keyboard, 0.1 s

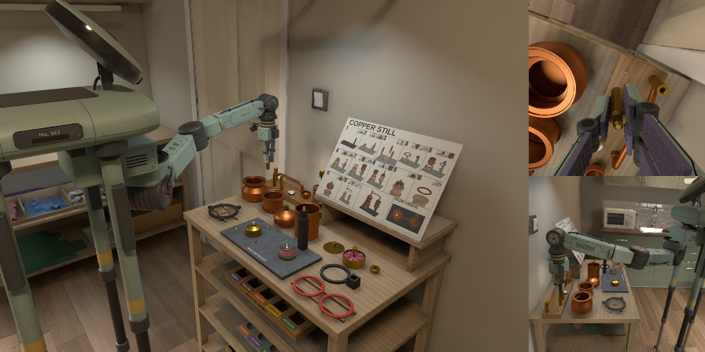R 13 565 1587, 0 100 1, 51 -1 86, 13. Base. Camera 715, 0 38 93, 100 0 0

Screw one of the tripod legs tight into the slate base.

> r4 s9 q3 x5
